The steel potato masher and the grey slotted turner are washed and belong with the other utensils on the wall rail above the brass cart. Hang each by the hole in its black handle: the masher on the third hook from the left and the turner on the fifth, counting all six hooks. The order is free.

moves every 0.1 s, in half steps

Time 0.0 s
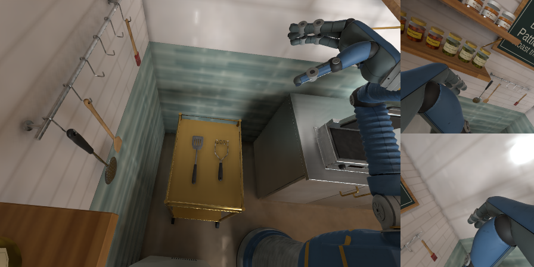C560 R579581369412545516508481598154t526483696i537667699m507668700r478668694e690635380 L543563193496553585600495507154t526517696i537333699m507332700r478331694e626590060

R503496497 L503498497
hold
Ri501500500m501500500r500484502
Ri503500500m502500500r500434490 L504496495
R502496494i504500500m503500500r502407454
Rm503500500r504424417
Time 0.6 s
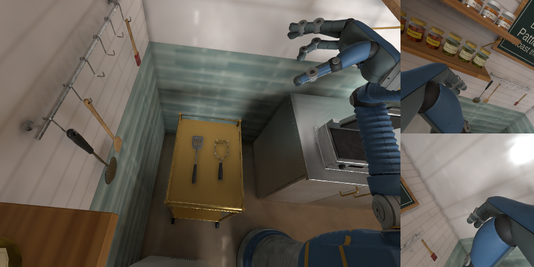C560 R579581369412545516508481598154t526483696i541667699m510668700r479581663e690635380 L543562193497553585600495507154t526517696i537333699m507332700r478331694e626590060

Rr504467429
R503496497
Rr500500490
Rt500501500i501498501m500499500
R499506491502496501500t500509502i501487501m500491500
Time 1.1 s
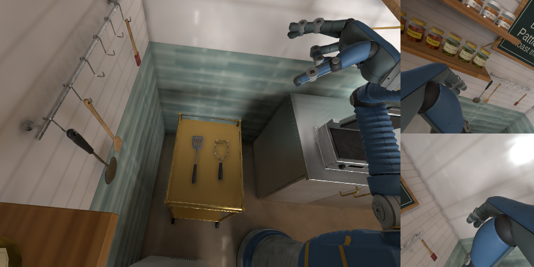C560 R579581369412545516508481598154t526483696i542666699m511667700r481564607e690634380 L543562193497553585600495507154t526517696i537333699m507332700r478331694e626590060

R496522485505492498500t500514502i500485501m500488500
R487548475510484498500t500513501i500489499m500488500
R482574466513478495500i500490499m500488500 L502498496
R474592458518472495500i500488500m500488500
R472602453518468495500t500500498i500486500m500488500
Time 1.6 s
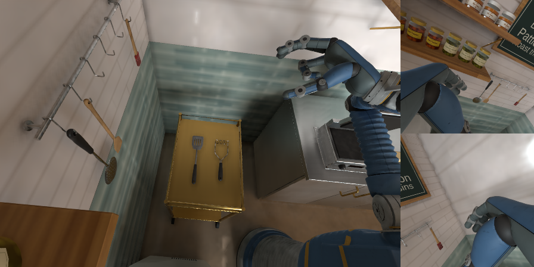C560 R575596363412546508494471596119t527499699i542642699m511646700r481564607e693645382 L543563193497553585600495507154t526517696i537333699m507332700r478331694e626590060

R470606452518466495500t500504498i500486500m500488500
R471606451518464495500t500510500i500487500m500488500
R471606451518464493500t500512500i500487500m500488500e546590498
R471606451518466493500t500512500i500488500m500488500
R469606450518466493500t500511500i500488500m500488500
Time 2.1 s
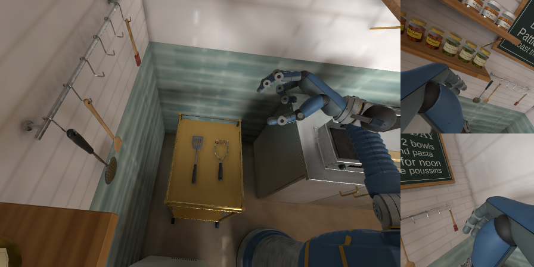C560 R567621352414551493468458585085t527513698i542620699m511626700r481564607e703666383 L543562193497553585600495507154t526517696i537333699m507332700r478331694e626590060

R469606450518466495500t500511500i500489500m500488500
R469606450516464494500t500511500i500489500m500488500
R470606452516466494500t500511500i500496500m500488500
R470606452518466495500t500511500i500496500m500495500
R471606451518466495500t500512500i500497500m500495500
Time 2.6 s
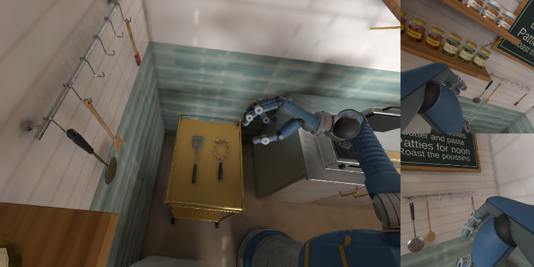C560 R560645340421558479445449567053t527530698i542608700m511610700r481564607e712680380 L543563193497553584600495507154t526517696i537333699m507332700r478331694e626590060

R469606450518466495500t500512500m500496500
R469606450518466495500t500506500i500501500m500499500
R467604451518468495500t500506499i500496500m500496499r500500498
R467604451518468495500t500504500i500499500m500499500r500500499
R468600453518468495500t500506499i500498499m500497499r500500499
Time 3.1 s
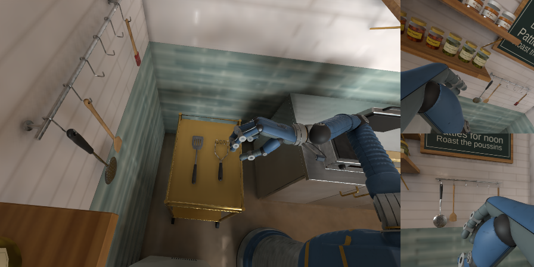C560 R553668330430565470430445545038t527541698i542605700m511606699r481564606e717683378 L543563193496553585600495507154t526517696i537333699m507332700r478331694e626590060

R471596457516470494500t501513497i499495498m500494498r500501496
R477582462515474496500t499501500i500501500m500501500r500500501
R481568468512480497500t499497501i500503501
R487550475510486498500
R490534483505490498500
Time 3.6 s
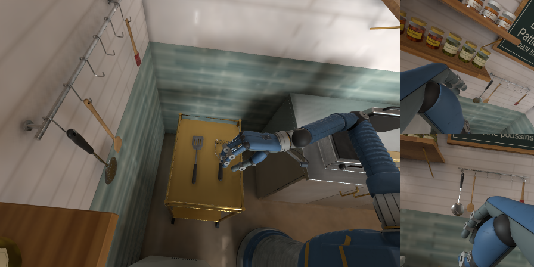C560 R548688321439571465421444523036t526544698i542606699m511606699r481564606e714679380 L543563193496553585600495507154t526517696i537333699m507332700r478331694e626590060

R496518489
R498506495501498498500
hold
hold
hold
hold
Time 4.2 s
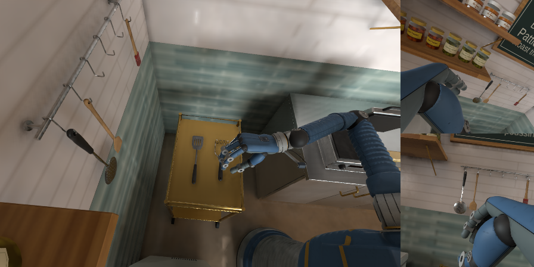C560 R547690320441572464420444521037t526544698i542606699m511606699r481564606e713678380 L543563193496553585600495507154t526517696i537333699m507332700r478331694e626590060

hold
R503494497
R506492496
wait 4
R502496496
R502496494502498501500
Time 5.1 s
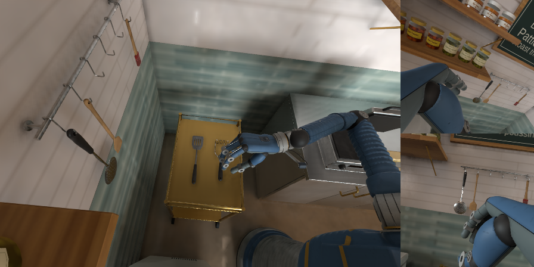C560 R547689320441572464420444521037t526544698i542606699m511606699r481564606e713678380 L543563193497553585600495507154t526517696i537333699m507332700r478331694e626590060

R504496491502496501500
R506498487502494501500
R507500483500494500500
R507502479500492500500
R509502474502490501500e490496502
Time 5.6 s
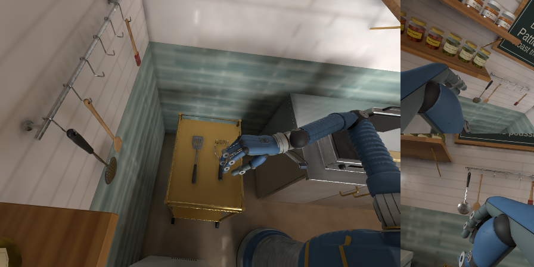C560 R548690317442572462419444518037t526544698i542606699m511606699r481564606e713677380 L543563193497553585600495507154t526517696i537333699m507332700r478331694e626590060

R511500470502488501500e490496502
R512500468502486501500e490496502
R511498465501484503500e486492503
R511496464500482504500
R512494462500482504500
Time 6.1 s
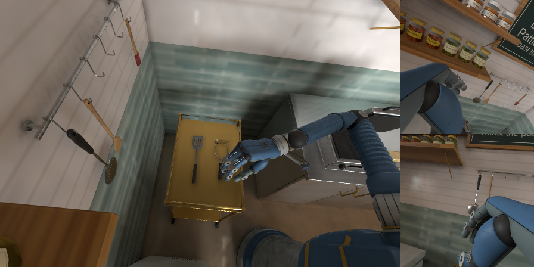C560 R550691309446572456419442506037t526544698i542606699m511606699r481564606e712677380 L543563193497553585600495507154t526517696i537333699m507332700r478331694e626590060

R512490462499484506500
R510488461499484508500
R510486461498484510500e486492503
R509482465498484510500e488494503
R507478468497486512500
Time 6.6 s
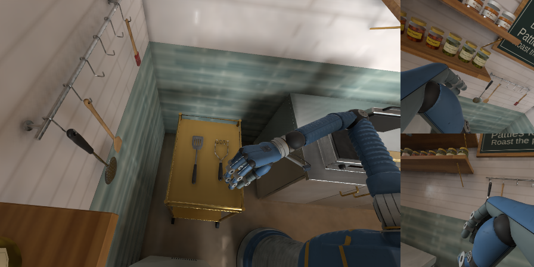C560 R552688301447568449423437497037t526544698i542606699m511606699r481564606e711676381 L543562193496553585600495507154t526517696i537333699m507332700r478331694e626590060

R503476473496488514500
R500476476495490515500
R496474483495494515500e487486505
R493470491495498517500e483482504
R488470497497500516500e484482506
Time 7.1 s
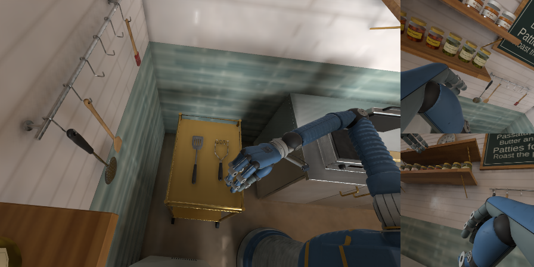C560 R551682297442559444431428495037t526544698i542606699m511606699r481564606e710675381 L543563193497553585600495507154t526517696i537333699m507332700r478331694e626590060

R483472504497504516500
R480476511497508516500
R477480518498512514500e481488503
R476486526499516513500e484492502
R472492536501520509500e481488503
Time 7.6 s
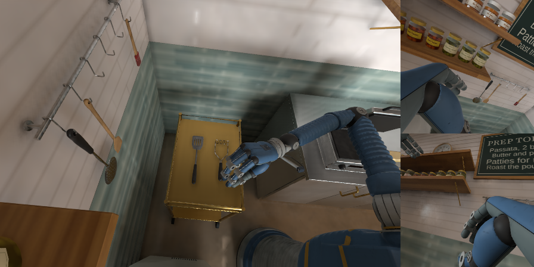C560 R545678302431551448440420501037t526544698i542606699m511606699r481564606e708673382 L543562193497553585600495507154t526517696i537333699m507332700r478331694e626590060

R468502545503522508500e483490504
R468510549505524504500e483490504
R470518555506526501500e481488503 L503496497
R473528558509526495500e484490502
R476540560510526491500e484492502
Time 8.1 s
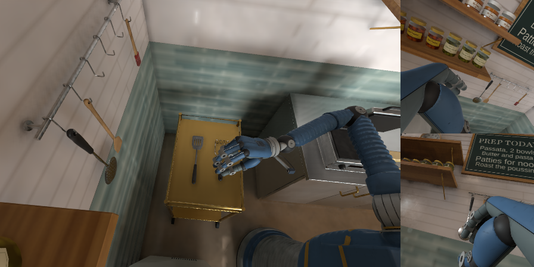C560 R537683315423553464441420509037t526544698i542606699m511606699r481564606e707672382 L543563193497553585600495507154t526517696i537333699m507332700r478331694e626590060

R478546560511526490500e483488504
R485556561513526486500e483484504
R490568559515526480500e483488504
R495570557516524479500e481488503
R501576553517522475500e481490503
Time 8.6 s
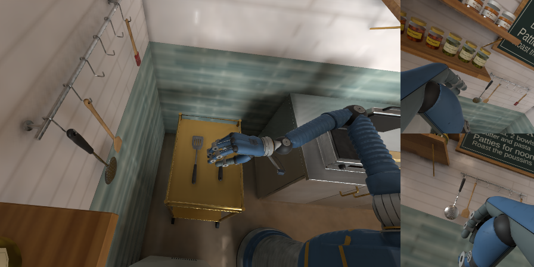C560 R533698331426565484433427514037t526544698i542606699m511606699r481564606e705670382 L543562193497553585600495507154t526517696i537333699m507332700r478331694e626590060

R510580548516518472500
R516582544516516472500
R523582538515512470500
R527582533515510470500
R529578528515508470500
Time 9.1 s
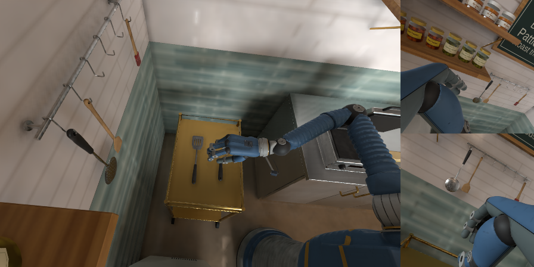C560 R538719341441581500420442514037t526544698i542606699m511606699r481564607e704669382 L543562193496553585600495507154t526517696i537333699m507332700r478331694e626590060

R534574523513506469500
R536570518513504469500
R538564512511500470500
R538560508509498474500
R539552506508498475500
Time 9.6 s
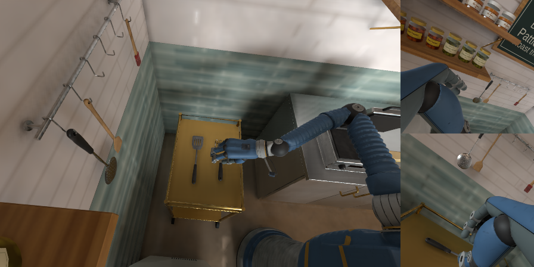C560 R547736346461592508409460510037t526544698i542606699m511606699r481564607e702668383 L543563193496553585600495507154t526517696i537333699m507332700r478331694e626590060

R535546504508498477500
R532538501507498479500
R530534500505498483500
R527526498505498485500
R522520499503498488500
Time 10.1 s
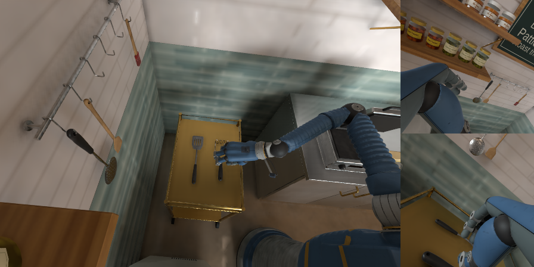C560 R554745347474596512404473507037t526544698i542606699m511606699r481564606e702667383 L543563193497553585600495507154t526517696i537333699m507332700r478331694e626590060

R517512496502498490500
R512506497
hold
hold
R503498499
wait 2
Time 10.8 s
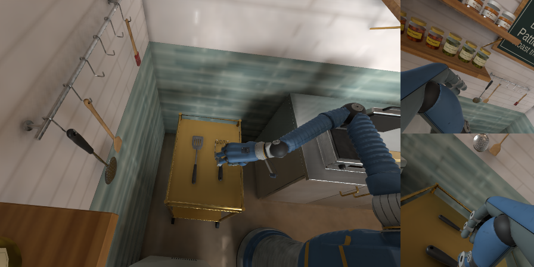C560 R556747347477597512403476506037t526544698i542606699m511606699r481564607e701667383 L543562193497553585600495507154t526517696i537333699m507332700r478331694e626590060

R498508499498500495500
R496524500494500489500
R491546505491500481500
R488560508488500477500
R487568510487500475500
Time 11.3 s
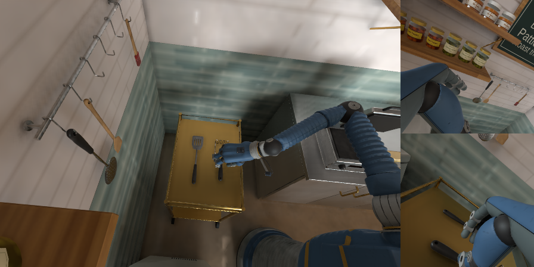C560 R555755347487599507401487507037t526544698i542606699m511606699r481564607e694664383 L543563193496553585600495507154t526517696i537333699m507332700r478331694e626590060

R488568508486500477500e421466496
R493562506490500483500e430470496
R497550503495502491500
R500536500
R503524499
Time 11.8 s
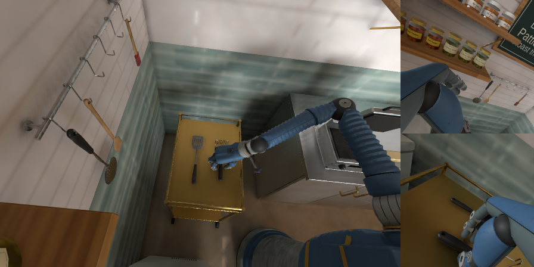C560 R553769348501600500400501508037t526544698i542606699m511606699r481564607e681659383 L543563193496553585600495507154t526517696i537333699m507332700r478331694e626590060

R503510499501500503500
hold
hold
hold
Rt500504500i500497500m500497500
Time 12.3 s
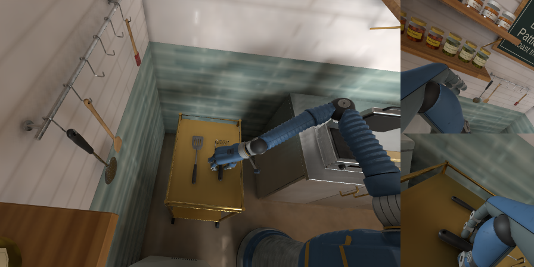C560 R553771349500600500400500508037t526544698i542606699m511606699r481564607e681659383 L543563193497553585600495507154t526517696i537333699m507332700r478331694e626590060

Rt500505500i500496500m500496500
Ri500496500m500496500
Rt500504500i500496500m500496500
Rt500503500i500496500m500496500
Rt500503500i500496500m500496500
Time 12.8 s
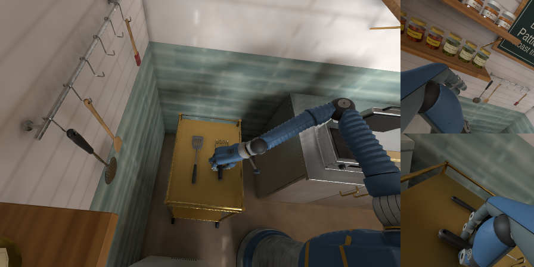C560 R553771349500600500400500508023t527550698i542599699m511600699r481564607e681659383 L543562193497553585600495507154t526517696i537333699m507332700r478331694e626590060

Rt500504500i500496500m500496500
Rt500499500i500501500m500496500
Ri500501500m500496500
Rt500501500i500499500m500501500
Rt501512497i499494498m500497498r500500498
Rt502522494i499490497m500493496r500500495
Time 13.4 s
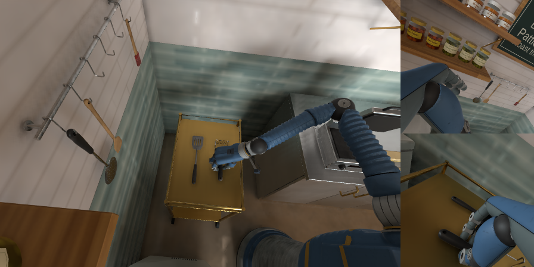C560 R553771349500600500400500508020t527551698i542598700m511596699r481565606e681659383 L543563193496553585600495507154t526517696i537333699m507332700r478331694e626590060

Rt502527491i498487496m499489495
Rt502525492r500500495
Rr500500495
Rr500501495
Rm500489496r500501496
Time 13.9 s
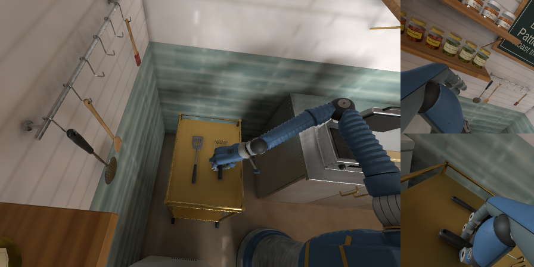C560 R553771349500600500400500508017t526554697i541597699m510596699r482565597e681659383 L543562193497553585600495507154t526517696i537333699m507332700r478331694e626590060

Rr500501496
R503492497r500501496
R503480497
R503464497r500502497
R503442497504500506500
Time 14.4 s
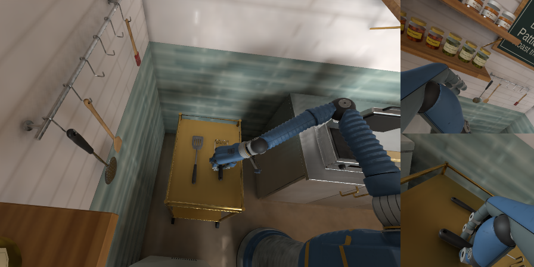C560 R553768349500600500400500508017t526554697i541597699m511596699r481567592e682659383 L543563193497553585600495507154t526517696i537333699m507332700r478331694e626590060

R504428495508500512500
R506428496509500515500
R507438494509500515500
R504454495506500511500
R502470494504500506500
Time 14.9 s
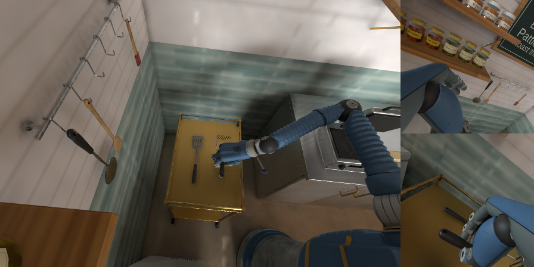C560 R554755348489599506401489508017t526554697i541597699m511596699r481568591e692662383 L543562193497553585600495507154t526517696i537333699m507332700r478331694e626590060

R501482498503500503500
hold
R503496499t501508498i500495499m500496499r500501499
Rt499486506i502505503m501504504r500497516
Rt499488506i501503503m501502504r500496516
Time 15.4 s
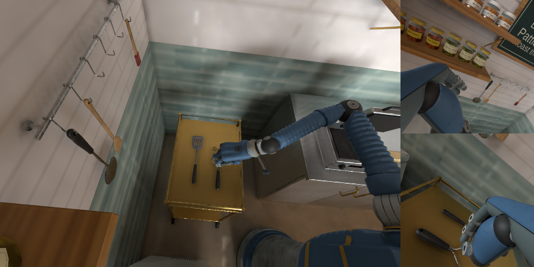C560 R553753348488599507401487508000t528569694i541589698m511587697r482567594e693663383 L543563193497553585600495507154t526517696i537333699m507332700r478331694e626590060

Rt499492504i501500502m500500503
Rt500502501i500496500m500496501
R500498489t500491500i500507500m500510500
R494502473499500497500t500482500i500515500m500517499
R487510455497498497500i500515500m500518500
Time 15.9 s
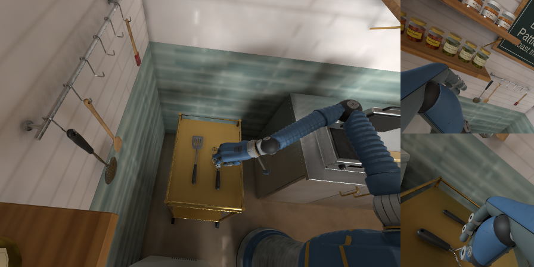C560 R553753348488599507401487508011t527557698i542594700m511593699r481564606e692662383 L543562193497553585600495507154t526517696i537333699m507332700r478331694e626590060

R481514437496498494500i500509500
R478528436495498491500
R479546447493498486500
R485562469492500483500
R493564486493500486500
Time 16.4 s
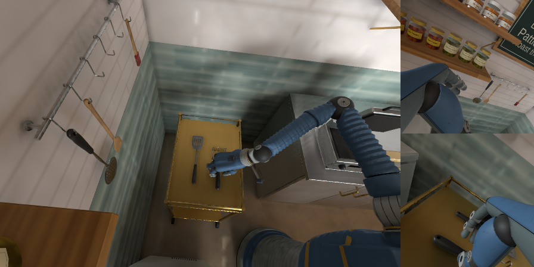C560 R549762335497600502400497507037t527543698i542606700m511607700r481564606e674655382 L543563193496553585600495507154t526517696i537333699m507332700r478331694e626590060

R500554496494500493500
R503536499
R504522500
R503508499
hold
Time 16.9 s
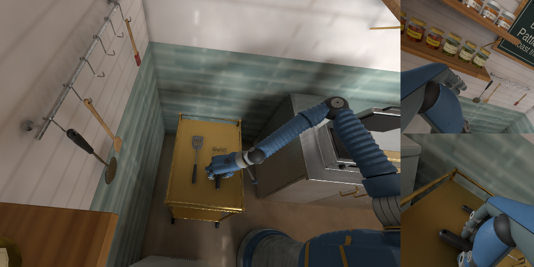C560 R548771335500600499400500507038t527543698i542606700m511607700r481564606e669655381 L543562193496553585600495507154t526517696i537333699m507332700r478331694e626590060

hold
R503500499
Rt500501500
Rt500506500i500495500m500495500
R503496499
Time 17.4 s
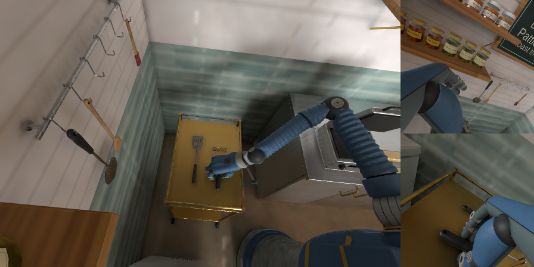C560 R548771335501600499400501507037t526543698i542605700m511606700r481564606e669655380 L543563193497553585600495507154t526517696i537333699m507332700r478331694e626590060

Ri500495500m500495500
Rt500505500i500495500m500495500
R503496499t500505500i500495500m500495500
Rt500505500i500495500m500494500
Rt500501500i500499500m500494500
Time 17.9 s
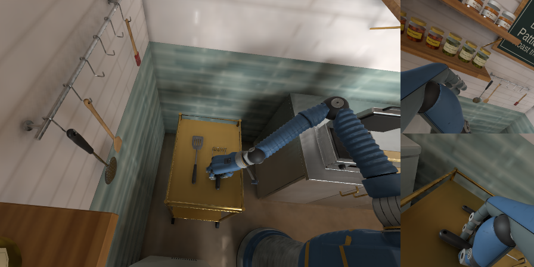C560 R548771335500600500400500507021t526550699i542598700m511597700r481564606e669655381 L543563193497553585600495507154t526517696i537333699m507332700r478331694e626590060

Rm500494500
Rt501510497i499494498m500497498r500500499
Rt502521494i498490497m499493496r500500496
Rt503530491i498486496m499489494r500500495
Rr500500495
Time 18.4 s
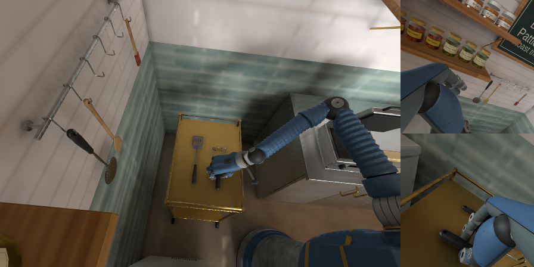C560 R548771335500600500400500507017t526552698i542596700m511594700r481564602e669655381 L543562193497553585600495507154t526517696i537333699m507332700r478331694e626590060

R501488498t503527491r500500495
R501474498i498486495r500501495
R502454496503500503500r500501496
R503434497505500509500m499488494r500501496
R506426496507500514500r500501496
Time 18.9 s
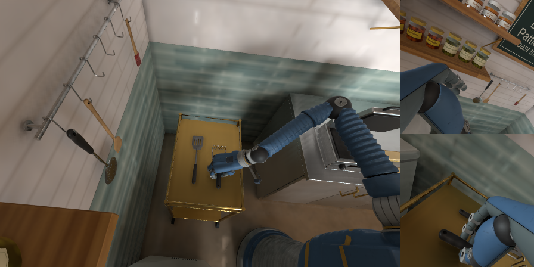C560 R548763335497600501400496507017t526552698i542596700m511595700r481566594e673655381 L543563193497553585600495507154t526517696i537333699m507332700r478331694e626590060

R506430496508500517500
R506444496507500514500r500502497
R503460497505500509500
R503476497503500503500
R502486496r500501499
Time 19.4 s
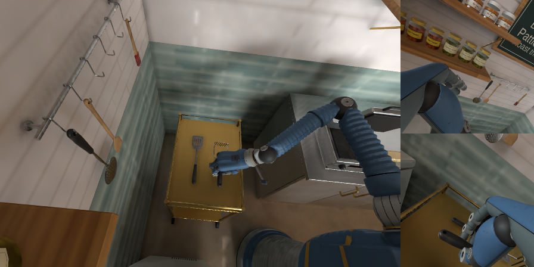C560 R549754335488599505401488507017t526552698i542596700m511595699r481568591e681657383 L543563193497553585600495507154t526517696i537333699m507332700r478331694e626590060

R501492498502498501500
hold
hold
hold
R503494497e490500498 L504496495e492504509
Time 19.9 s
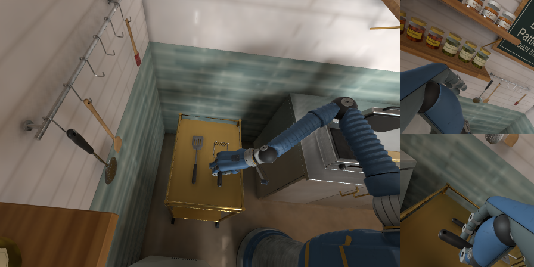C560 R549753335488599505401487506017t526552698i542596700m511595699r481569590e681657383 L543562193497553585600495507154t526517696i537333699m507332700r478331694e626590060

R502488496e490494498 L504490495e492498509
R503480497e489484500 L503482497e492488509
R501468498e487468499 L503470497e492474508
R503458499e486456498 L503462497e493462506
R503450499e486448498 L504452495e493454506
